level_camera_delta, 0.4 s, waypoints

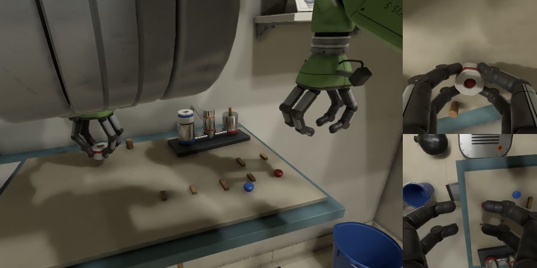R 222 199 447, 0 100 0, -97 0 -24, 35, tips 19 -26 131, 18 25 131, -18 24 130, -18 -25 131. L -263 278 547, 0 100 0, -99 0 10, 20, tips 20 17 145, 18 -19 145, -18 -18 145, -18 18 145. Base. Camera 336, -1 41 91, 100 3 0

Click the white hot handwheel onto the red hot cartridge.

R500500500500500500501t500500500i500500500m500499500r500500500 L533452514500505500485t498481491i500529486m500528486r500470485 B500500500
